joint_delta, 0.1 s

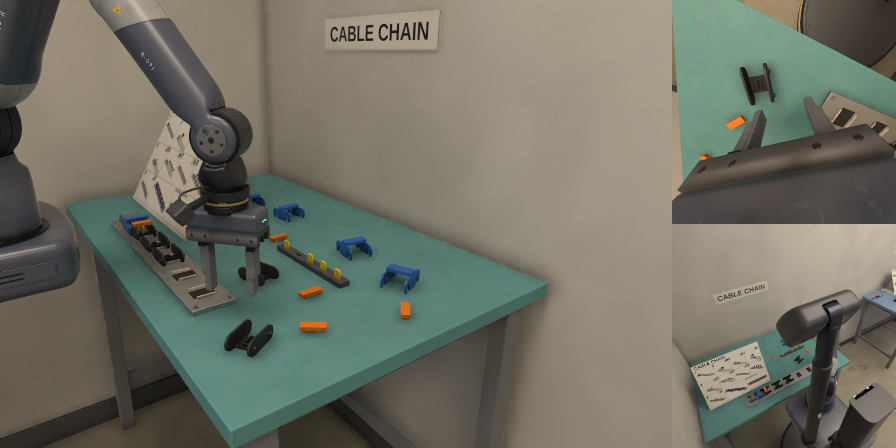R joints 45 43 102 0 35 96, 338 -276 83, 0 0 -100, -63 78 0, 57. Torso joints 538. Base. Camera 64 -901 414, 57 75 -33, 80 -60 1

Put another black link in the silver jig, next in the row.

R535535449494513530500 B500500500
